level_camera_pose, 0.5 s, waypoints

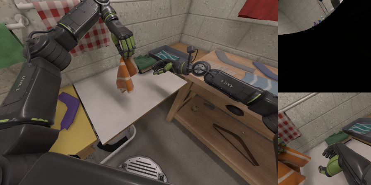R 89 312 452, -89 45 -3, -3 0 100, 37, tips 15 21 124, 21 73 125, 4 73 125, -12 74 122, -27 75 109. L -71 213 420, 11 98 -14, -70 18 69, 0, tips 18 -46 121, 20 -61 125, 4 -60 124, -12 -64 121, -27 -59 110. Base. Head 12 48. Camera 494, 0 74 67, 100 0 0
R522578363411545497497500600037t500500500i500500500m500500500r500500500l500500500 L482553355511598486430518569000t500500500i500500500m500500500r500500500l500500500 B500500500 E500500

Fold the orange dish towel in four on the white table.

R521577361409542499499500600036i500499500l500499500 L482553353510599486440517578000t500489495i499511496m500504498l499499500 E497498
